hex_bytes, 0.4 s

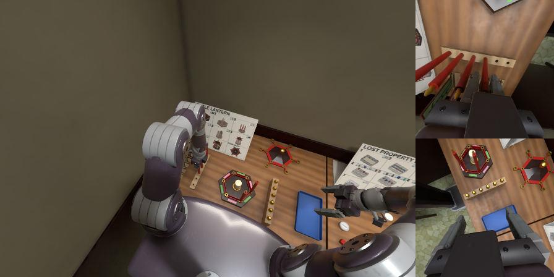R 459 684 183, -33 91 24, 57 0 82, 92. L -57 878 441, -8 100 3, -39 -1 -92, 28. Base. Camera 1816, 0 81 58, 100 0 0

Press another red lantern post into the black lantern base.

80080080080080080004980B7FE80D80F7F77FDFFF800800800
